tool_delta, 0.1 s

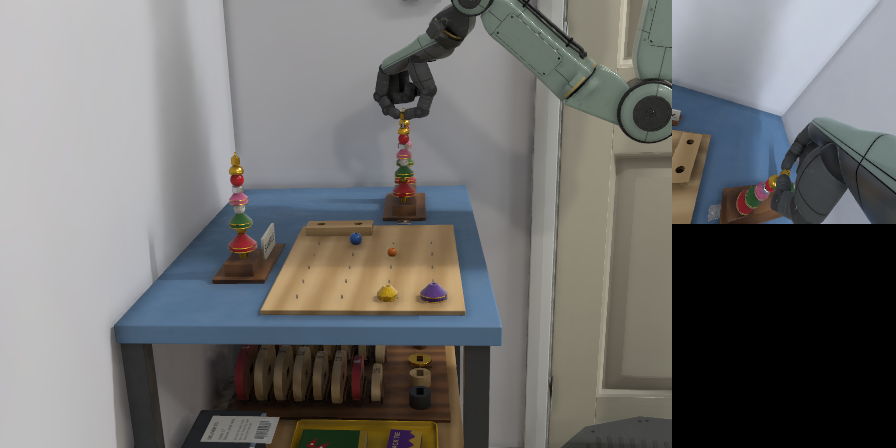R 113 213 1359, -5 100 5, -75 -7 66, 0, tips 22 41 128, 24 68 131, 8 52 82, -13 49 73. Base. Camera 1155, -1 29 96, 100 4 0

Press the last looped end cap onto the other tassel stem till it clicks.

R500500502500500500501t500502499i500498499m500500500r500500500 B500500500
